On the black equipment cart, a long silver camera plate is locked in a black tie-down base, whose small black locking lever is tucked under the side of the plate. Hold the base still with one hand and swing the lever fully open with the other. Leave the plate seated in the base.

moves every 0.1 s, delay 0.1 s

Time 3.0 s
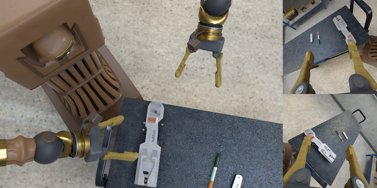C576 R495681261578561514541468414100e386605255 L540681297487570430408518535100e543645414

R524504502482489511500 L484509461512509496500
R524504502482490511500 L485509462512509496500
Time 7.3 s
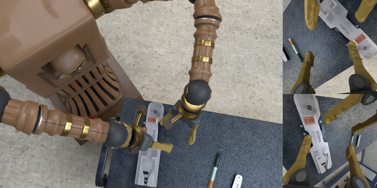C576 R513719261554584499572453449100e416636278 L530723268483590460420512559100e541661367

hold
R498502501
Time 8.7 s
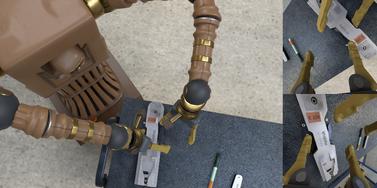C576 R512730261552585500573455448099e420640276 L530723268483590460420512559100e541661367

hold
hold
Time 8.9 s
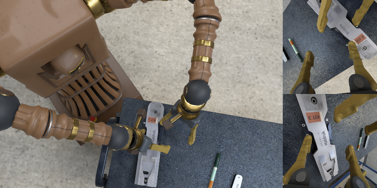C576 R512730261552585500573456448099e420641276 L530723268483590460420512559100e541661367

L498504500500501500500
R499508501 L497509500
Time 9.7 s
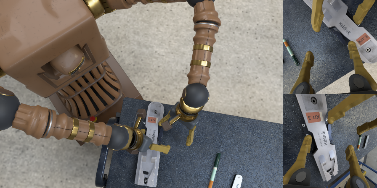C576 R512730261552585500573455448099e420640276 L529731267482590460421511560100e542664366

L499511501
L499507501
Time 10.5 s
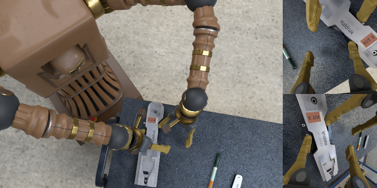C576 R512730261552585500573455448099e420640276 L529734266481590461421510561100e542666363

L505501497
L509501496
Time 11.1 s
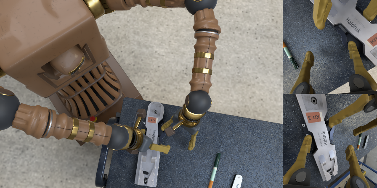C576 R512730261552585500573455448099e420640276 L533735264482590460421511560100e542666362

L510498496495500497500
L511498495494499496500
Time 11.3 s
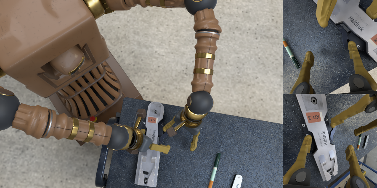C576 R512730261552585500573455448099e420640276 L534734263482589459421512560100e542667362

L511499494493499496500
L510500493492500496500
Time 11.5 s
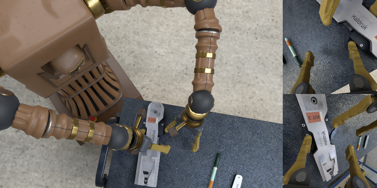C576 R512730261552585500573455448099e420640276 L536734262484588456421515560100e542667362

L508500492492500496500e499506490
L507499492493500496500
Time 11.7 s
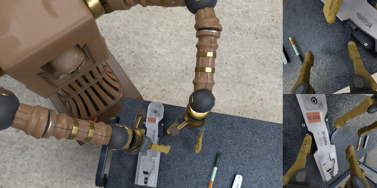C576 R512730261552585500573455448099e420640276 L537734261486587452421519559100e543667363

L505498491495500497500
L504498491497500498500
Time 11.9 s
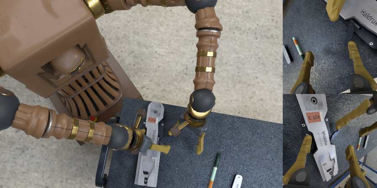C576 R512730261552585500573455448099e420640276 L539734259488585448422524558100e543667363

hold
hold
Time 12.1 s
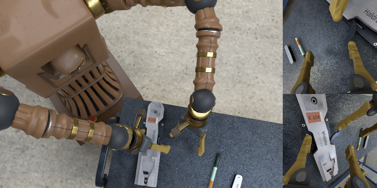C576 R512730261552585500573455448099e419640276 L540734258489584447422526558100e542667362

hold
hold
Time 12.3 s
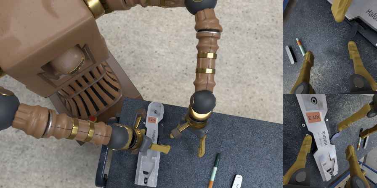C576 R512730261552585500573455448099e419640276 L540734257489584447423526558100e542667362

R499501502498500498500 L500497503
R499495502 L499492505
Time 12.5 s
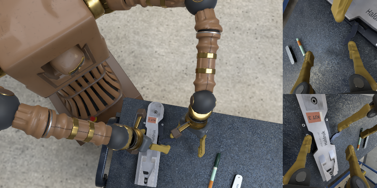C576 R512730261552585500573455448099e419640277 L540734257489584447423526558100e542667362

R499483502498500497500 L500481506
R499469502498500497500 L499469506e497493497
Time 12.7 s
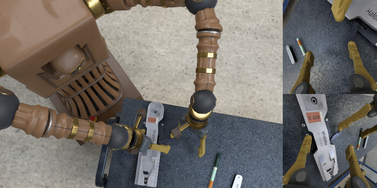C576 R512729261553585499572455448100e419639278 L540732258489584447422526557100e543666364

R498456502 L497460507e496489499
R495450504 L494457510e495486501
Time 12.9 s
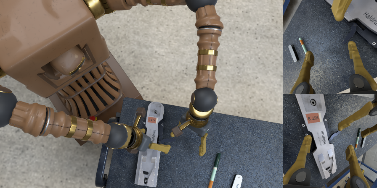C576 R512726261554584498572453448100e418638278 L540729258489584447422526557100e542665364

R487449506 L490457516
R479449509 L487458521
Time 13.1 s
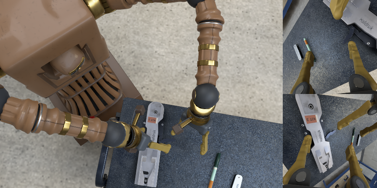C576 R512718261555584498571452449100e415634280 L540722260489584446422526557100e542662366

R474453510 L487461522
R475460510 L488466521
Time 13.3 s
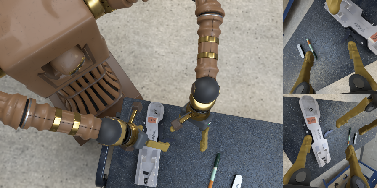C576 R508707263555584498571452449100e407627283 L537713263489584446422526557100e541657372

R483473508 L492477514500500500500
R491486505
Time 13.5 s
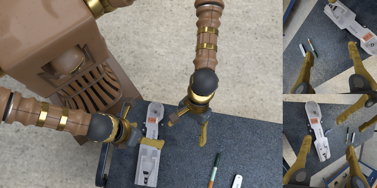C576 R504701264555583497571452449100e403624285 L535708267489584446422526557100e541656375

hold
hold
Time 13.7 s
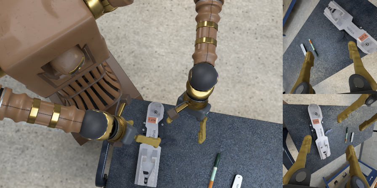C576 R503699265555584498571452449100e402623285 L535706268489584446422527557100e541656375

L499499502
hold
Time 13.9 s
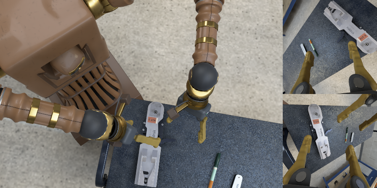C576 R503699265555584498571452449100e402623285 L535706268489584446422526557100e541656375

hold
hold
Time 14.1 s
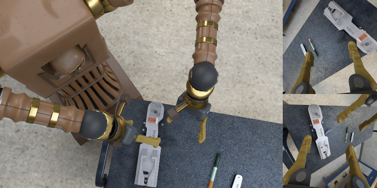C576 R503699265555584498571452449100e402623285 L535706268489584446422526557100e541656375

hold
hold
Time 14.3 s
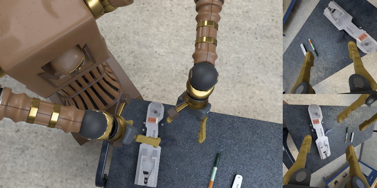C576 R503699265555584498571452449100e402623285 L535706268489584446422526557100e541656376

hold
hold
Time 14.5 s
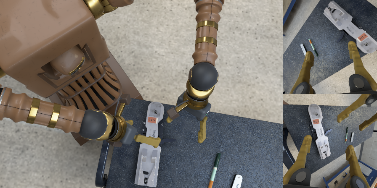C576 R503699265555584498571452449100e402623285 L535706268489584446422526557100e541656376

hold
hold
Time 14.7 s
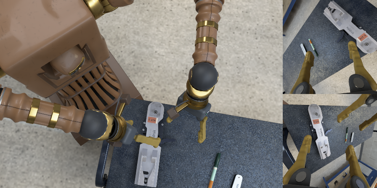C576 R503699265555584498571452449100e402623285 L535706268489584446422526557100e541656376

hold
hold
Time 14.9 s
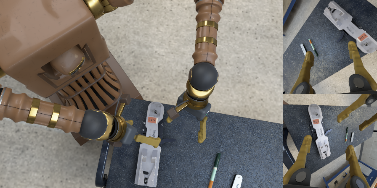C576 R503699265555584498571452449100e402623285 L535706268489584446422526557100e541656376

hold
hold
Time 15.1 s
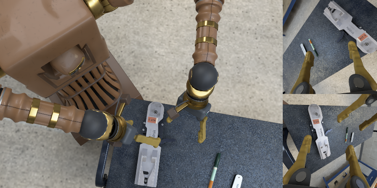C576 R503699265555584498571452449100e402623285 L535706268489584446422526557100e541656376

done
